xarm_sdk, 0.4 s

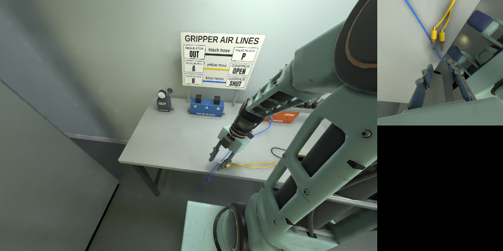R 275 57 73, -22 26 -94, -74 -68 -1, 44. Base. Camera -1 147 608, 67 10 -74, 14 -99 0
arm.set_servo_cartesian([275.1, 57.1, 72.9, -179.4, 20.0, -47.3])
arm.set_gripper_position(270)
base.move(0.0, 0.0, 0.0)

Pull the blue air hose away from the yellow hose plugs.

arm.set_servo_cartesian([272.9, 62.4, 72.2, -179.3, 20.9, -42.9])
